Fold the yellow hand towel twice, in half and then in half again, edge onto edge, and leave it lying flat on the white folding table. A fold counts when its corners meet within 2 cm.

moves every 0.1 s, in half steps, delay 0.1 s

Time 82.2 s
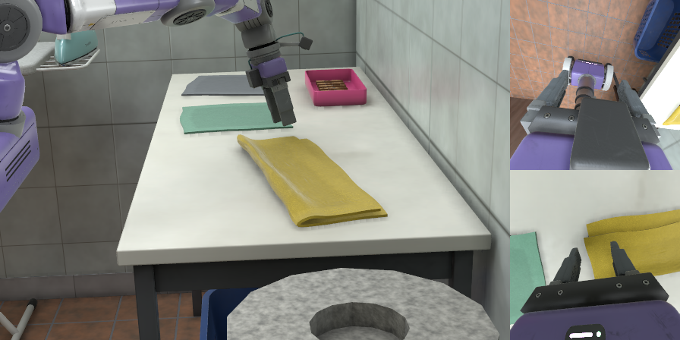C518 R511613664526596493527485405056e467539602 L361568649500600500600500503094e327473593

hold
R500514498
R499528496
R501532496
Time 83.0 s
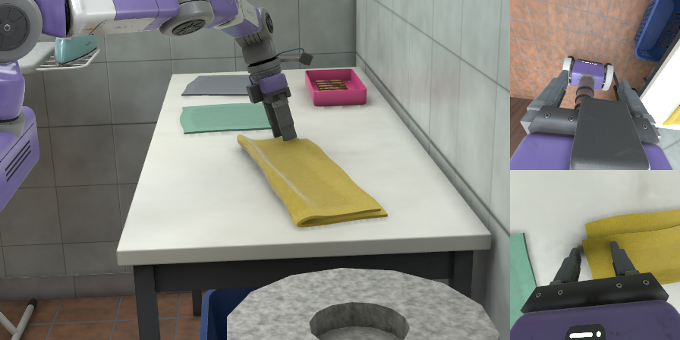C518 R511621663526596493527486405056e467543602 L361568649500600500600500503094e327473593

R502504493
R502500491
R503498489
R505490488
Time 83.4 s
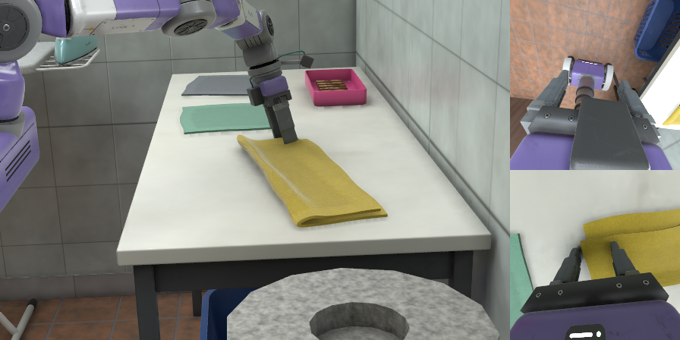C518 R512621661526596493527486405056e468542600 L361568649500600500600500503094e327473593

R502484491
R502482491
R503484489498500500492
R504490491
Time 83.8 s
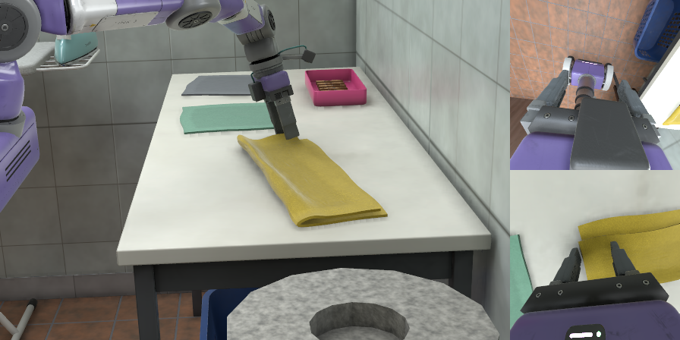C518 R513618659526596492527485405056e470538597 L361568649500600500600500503094e327473594

R503494495500500500481
R500500500
R497506505500500500472
R496510509
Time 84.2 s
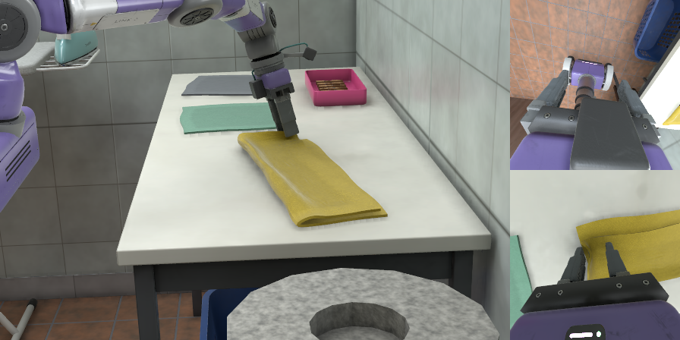C518 R513618659526596492527485405026e470538597 L361568649500600500600500503094e327473593

R497510513500500500489
R497512513
R497512511
R498508507
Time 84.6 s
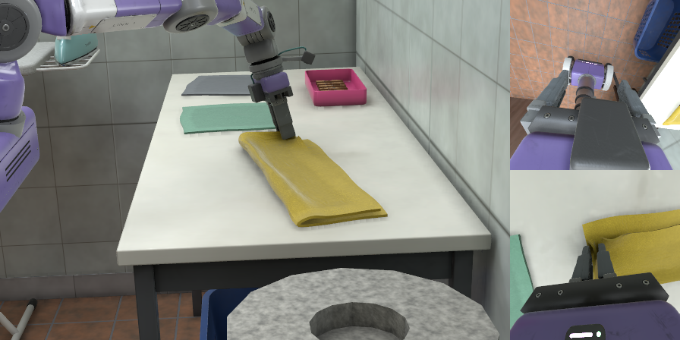C518 R512620661526596492527485405015e468541600 L361568649500600500600500503094e327473593

R499504502
hold
R500500500500500500493
R500500500500500500493
R500500500500500500493
